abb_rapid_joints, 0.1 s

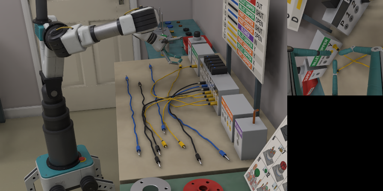R joints 117 37 -114 112 -133 80 102, 689 -177 93, 75 -26 -61, -58 20 -79, 27, tips 0 -20 167, 17 9 168, -17 9 167. Torso joints 254. Base. Camera -250 -1906 877, 33 83 -45, 91 -40 -6
MoveAbsJ [117.2,37.1,-113.8,112.4,-132.8,79.8,102.5], vmax, fine, tool0;
g_MoveTo 26.6;
Set_thumb [0.0,-19.7,167.3];
Set_index [17.3,9.4,167.5];
Set_middle [-17.3,9.4,167.2];
Set_torso [253.7];
Set_base [0.0,0.0,0.0];

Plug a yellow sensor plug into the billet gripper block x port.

MoveAbsJ [117.3,37.5,-113.9,112.8,-132.8,78.8,101.5], vmax, fine, tool0;
g_MoveTo 29.4;
Set_thumb [0.0,-21.7,167.3];
Set_index [17.4,9.6,167.7];
Set_middle [-17.9,9.5,167.4];
Set_base [0.1,0.1,0.0];
